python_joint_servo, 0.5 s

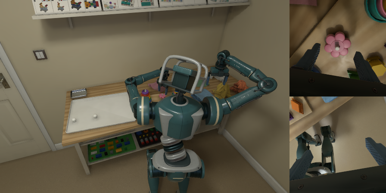R joints 0 121 39 115 -44 105 -137, 285 -303 289, 0 0 -100, 0 -100 0, 110. L joints 92 19 -83 86 -89 98 21, 487 50 79, 0 0 -100, -71 -70 0, 70. Torso joints 257. Base. Camera -729 186 909, 81 2 -59, 1 -100 -1
right.servo_j([-0.006, 2.116, 0.680, 2.006, -0.767, 1.839, -2.392])
right.gripper.move(0.110)
left.servo_j([1.604, 0.340, -1.443, 1.493, -1.554, 1.711, 0.361])
left.gripper.move(0.070)
torso.move(0.257)
base.move(0.000, 0.000, 0.000)

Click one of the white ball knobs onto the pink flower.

left.servo_j([1.617, 0.350, -1.433, 1.507, -1.540, 1.727, 0.367])
left.gripper.move(0.066)
